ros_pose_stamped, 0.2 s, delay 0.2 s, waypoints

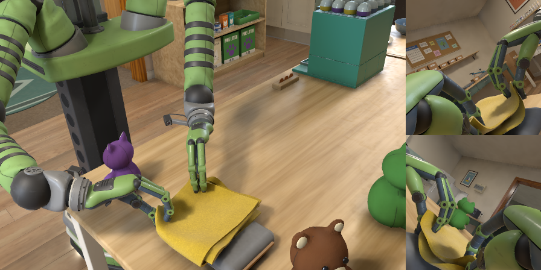R 794 -354 64, 43 47 -77, 52 57 63, 15, tips 15 26 147, 23 55 145, 6 55 144. L 782 -229 63, 48 -41 -78, -59 50 -63, 17, tips 15 -23 147, 24 -54 145, 7 -56 145. Camera 1297 -665 613, -64 56 -53, 69 72 -6
right_pose: {position: {x: 0.7942, y: -0.3537, z: 0.0635}, orientation: {x: 0.341, y: 0.878, z: 0.313, w: 0.122}}
right_gripper: {position: 0.0145}
right_thumb: {thumb_x: 0.0149, thumb_y: 0.0258, thumb_z: 0.1465}
right_index: {index_x: 0.0235, index_y: 0.0553, index_z: 0.1450}
right_middle: {middle_x: 0.0058, middle_y: 0.0554, middle_z: 0.1444}
left_pose: {position: {x: 0.7820, y: -0.2291, z: 0.0630}, orientation: {x: -0.394, y: 0.856, z: -0.304, w: 0.141}}
left_gripper: {position: 0.0166}
left_thumb: {thumb_x: 0.0155, thumb_y: -0.0234, thumb_z: 0.1465}
left_index: {index_x: 0.0237, index_y: -0.0544, index_z: 0.1452}
left_middle: {middle_x: 0.0065, middle_y: -0.0555, middle_z: 0.1452}

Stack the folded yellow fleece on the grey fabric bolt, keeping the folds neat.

right_pose: {position: {x: 0.7925, y: -0.3534, z: 0.0609}, orientation: {x: 0.338, y: 0.879, z: 0.314, w: 0.120}}
right_gripper: {position: 0.0008}
right_thumb: {thumb_x: 0.0151, thumb_y: 0.0317, thumb_z: 0.1465}
right_index: {index_x: 0.0225, index_y: 0.0493, index_z: 0.1430}
right_middle: {middle_x: 0.0060, middle_y: 0.0523, middle_z: 0.1431}
left_pose: {position: {x: 0.7774, y: -0.2278, z: 0.0593}, orientation: {x: -0.391, y: 0.858, z: -0.302, w: 0.140}}
left_gripper: {position: 0.0016}
left_thumb: {thumb_x: 0.0155, thumb_y: -0.0330, thumb_z: 0.1465}
left_index: {index_x: 0.0222, index_y: -0.0466, index_z: 0.1422}
left_middle: {middle_x: 0.0056, middle_y: -0.0501, middle_z: 0.1430}
